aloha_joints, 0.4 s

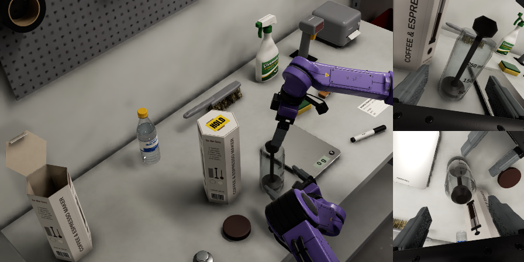R joints 102 35 93 76 61 107 155, 626 -165 1118, 20 14 -97, -55 84 0, 94. L joints 111 -15 42 95 -136 -83 -3, 569 -118 979, 95 -26 -20, -22 -95 20, 94. Torso joints 780. Camera -68 715 2164, 56 -47 -68, -69 -72 -8
[1.944, -0.263, 0.730, 1.656, -2.374, -1.445, -0.052, 1.00, 1.772, 0.609, 1.630, 1.318, 1.066, 1.860, 2.698, 1.00, 0.780]

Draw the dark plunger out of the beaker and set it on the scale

[1.803, -0.272, 0.700, 1.561, -2.530, -1.533, -0.209, 1.00, 1.763, 0.595, 1.637, 1.300, 1.069, 1.835, 2.678, 1.00, 0.779]
